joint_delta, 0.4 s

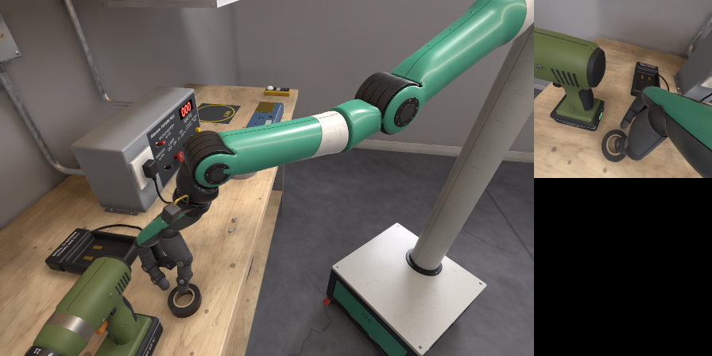R joints 8 55 38 -7 -66 53, 920 -96 947, 9 36 -93, 60 -76 -24, 10, tips 22 37 153, 23 80 155, 9 55 93. Camera 935 260 1428, -44 -66 -60, -83 56 -1

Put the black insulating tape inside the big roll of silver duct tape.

R497511443495546521501t500500500i500500500m500500500
